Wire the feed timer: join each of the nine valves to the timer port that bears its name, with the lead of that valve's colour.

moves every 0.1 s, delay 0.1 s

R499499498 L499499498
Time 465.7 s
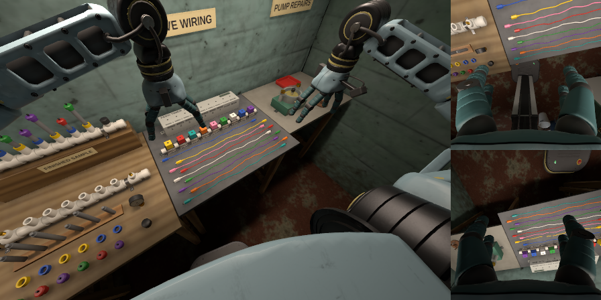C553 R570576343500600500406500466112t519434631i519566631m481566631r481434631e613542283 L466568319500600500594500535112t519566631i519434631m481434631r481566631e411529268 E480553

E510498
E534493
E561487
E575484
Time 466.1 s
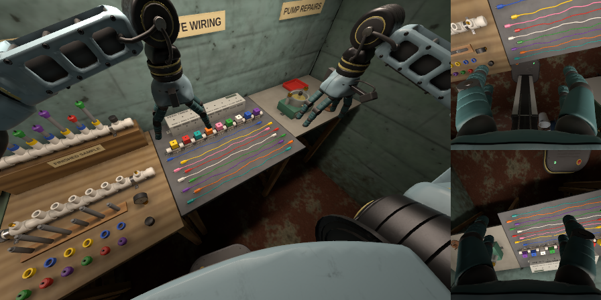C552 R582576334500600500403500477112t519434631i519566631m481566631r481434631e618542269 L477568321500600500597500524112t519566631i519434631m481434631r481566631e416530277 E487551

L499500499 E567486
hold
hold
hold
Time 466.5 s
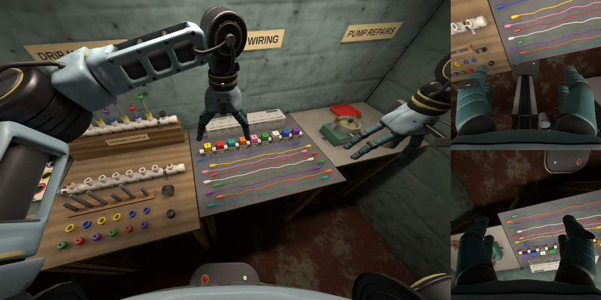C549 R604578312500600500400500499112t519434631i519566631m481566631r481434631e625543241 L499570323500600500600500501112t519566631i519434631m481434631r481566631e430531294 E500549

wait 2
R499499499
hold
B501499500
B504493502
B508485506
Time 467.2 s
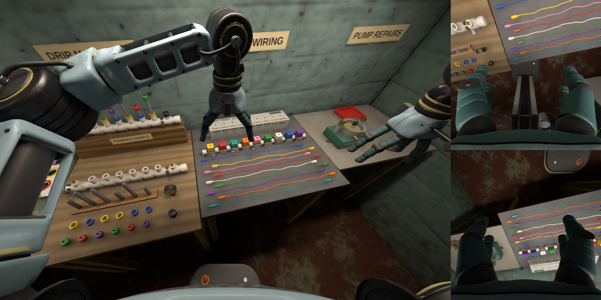C549 R605577311500600500400500500112t519434631i519566631m481566631r481434631e626543241 L500570323500600500600500500112t519566631i519434631m481434631r481566631e431531295 E500549

B513476510
B518468512
B522460514
B526454517
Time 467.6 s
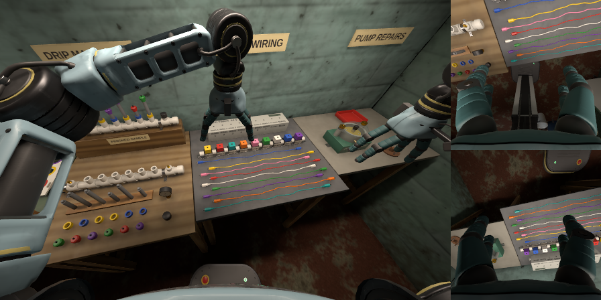C549 R605577311500600500400500500112t519434631i519566631m481566631r481434631e628543243 L500570324500600500600500500112t519566631i519434631m481434631r481566631e434531296 E500549

B528450519
B530446521
B532444521
B533443522
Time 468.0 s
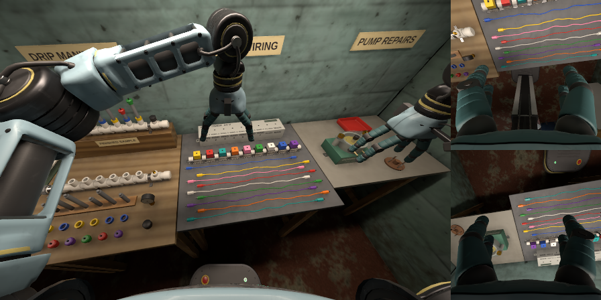C549 R605578311500600500400500500112t519434631i519566631m481566631r481434631e628543243 L500570323500600500600500500112t519566631i519434631m481434631r481566631e433531296 E500549

B532443521
B531445521
B529449519
B526453518
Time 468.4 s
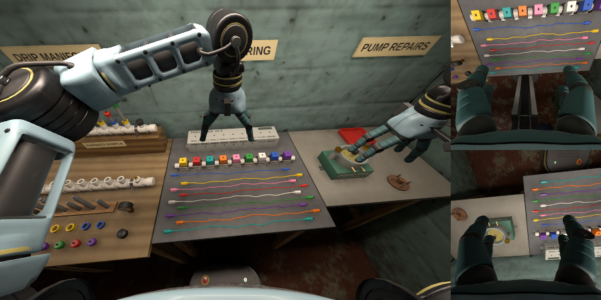C549 R605578311500600500400500500112t519434631i519566631m481566631r481434631e627543242 L500570323500600500600500500112t519566631i519434631m481434631r481566631e432531295 E500549

B523459516
B519466513
B515474509
B510482507
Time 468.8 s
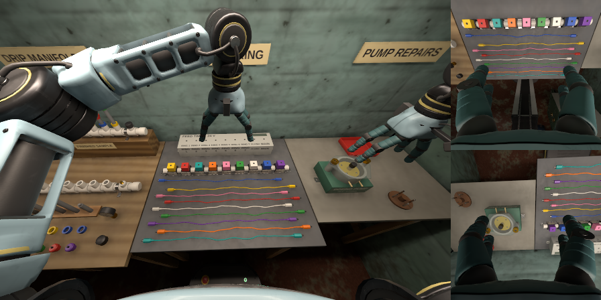C549 R604578311500600500400500500112t519434631i519566631m481566631r481434631e625543240 L499570323500600500600500500112t519566631i519434631m481434631r481566631e430531294 E500549

B505491504
hold
hold
hold
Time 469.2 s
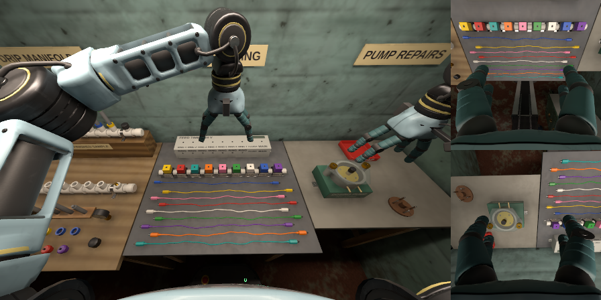C549 R604577311500600500400500500112t519434631i519566631m481566631r481434631e625543240 L499570323500600500600500500112t519566631i519434631m481434631r481566631e429531294 E500549

hold
hold
hold
hold
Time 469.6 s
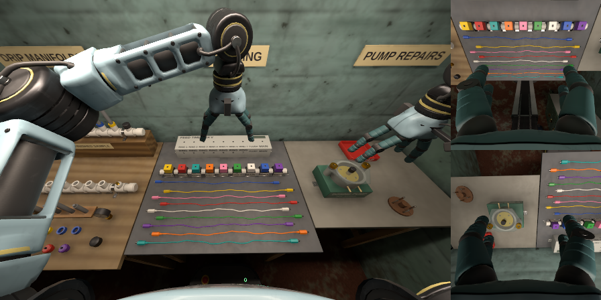C549 R605578311500600500400500500112t519434631i519566631m481566631r481434631e625543240 L500570323500600500600500500112t519566631i519434631m481434631r481566631e430531294 E500549

hold
hold
hold
hold
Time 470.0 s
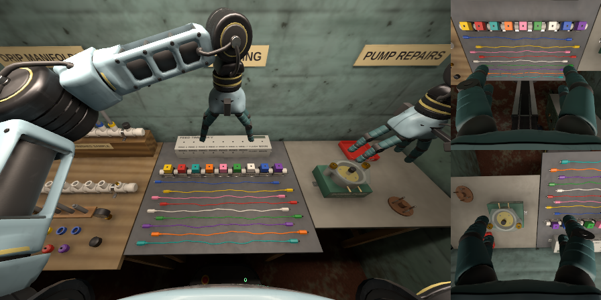C549 R605577311500600500400500500112t519434631i519566631m481566631r481434631e625543240 L500570323500600500600500500112t519566631i519434631m481434631r481566631e431531295 E500549

hold
hold
hold
hold
hold
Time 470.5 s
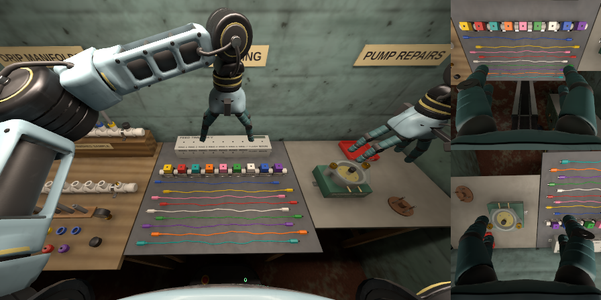C549 R605578311500600500400500500112t519434631i519566631m481566631r481434631e625543240 L500570323500600500600500500112t519566631i519434631m481434631r481566631e430531294 E500549

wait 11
L500501497499498498500
L504503493496494494500e495502500
L508506487490486487500e488502499
L514507481483477480500e480503497
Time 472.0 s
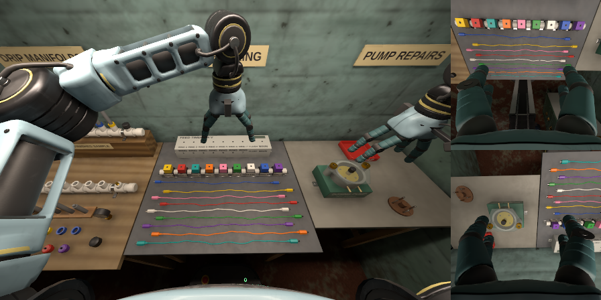C549 R605578311500600500400500500112t519434631i519566631m481566631r481434631e625543240 L501571322506600496600495506112t519566631i519434631m481434631r481566631e429531294 E500549

L519505475475467474500e471505495
L524498471465456469500e464509493
L527486472453444466500e457510489
L527472481439433464500e452512485
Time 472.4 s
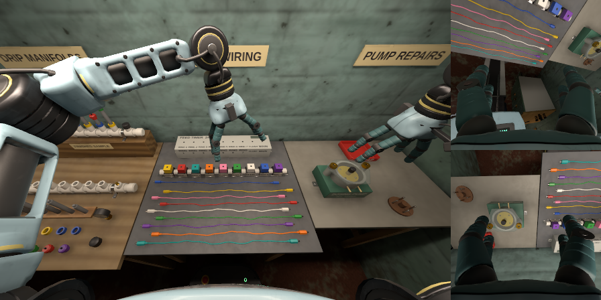C549 R605578311500600500400500500112t519434631i519566631m481566631r481434631e625543240 L510571313542587475582476552112t519566631i519434631m481434631r481566631e418533292 E500549

L521459498425424465500e448514480
L508451523411419466500e445515474
L488454550398416466500e445518469
L463469575389415465500e446520464
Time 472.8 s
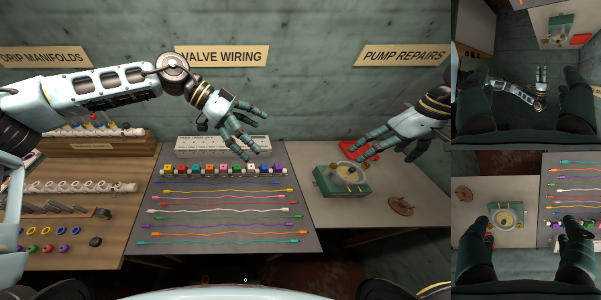C549 R605578311500600500400500500112t519434631i519566631m481566631r481434631e625543240 L516556316591535480508532594112t519566631i519434631m481434631r481566631e402537285 E500549

L436497589382417464500e449520460
L412530589381419462500
L395563573384422461500
L389589546391425462500
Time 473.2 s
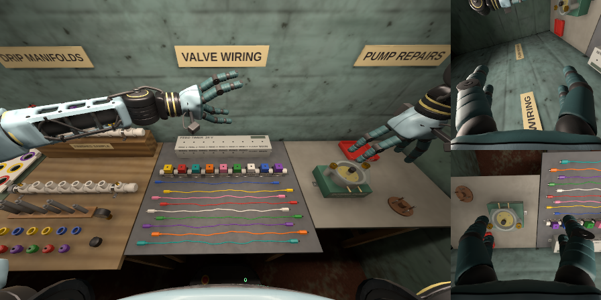C549 R605578311500600500400500500112t519434631i519566631m481566631r481434631e625543240 L494559346588511545495599486112t519566631i519434631m481434631r481566631e386543272 E500549

L393603514401430465500e470518456
L406604485412437469500e476516460
L423594465425445475500e482511464
L442577456439455482500e487508472
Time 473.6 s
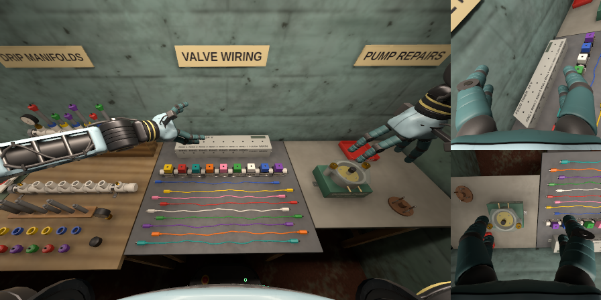C549 R605578311500600500400500500112t519434631i519566631m481566631r481434631e626543240 L462591348554548569559537428112t519566631i519434631m481434631r481566631e378548258 E500549

L460557458454466488500e492505480
L477536469470478493500
L488519482
L495508491493495499500
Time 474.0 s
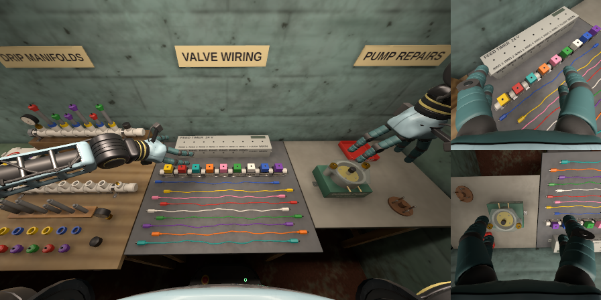C549 R605578311500600500400500500112t519434631i519566631m481566631r481434631e626543240 L451606337541569560582502442112t519566631i519434631m481434631r481566631e375549253 E500549

hold
hold
hold
hold
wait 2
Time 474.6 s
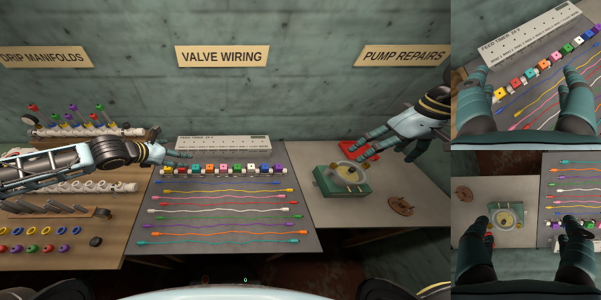C549 R605578311500600500400500500112t519434631i519566631m481566631r481434631e625543240 L451607336540571558582500443112t519566631i519434631m481434631r481566631e375549252 E500549

hold
L499499498
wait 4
R498500500500500501500
R490502502501499504500
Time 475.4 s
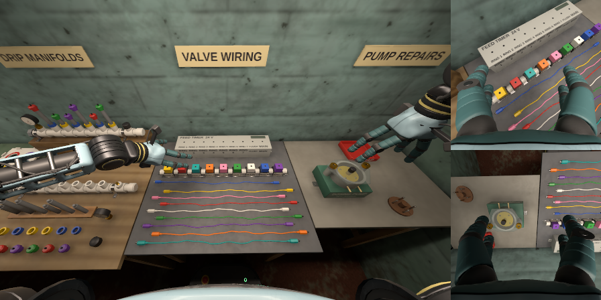C549 R605578311500600500400500500112t519434631i519566631m481566631r481434631e625543240 L451607336540571558582500443112t519566631i519434631m481434631r481566631e375549252 E500549

R475504505502498510500
R455507509504496518500
R433507511505496527500
R413504512504498536500
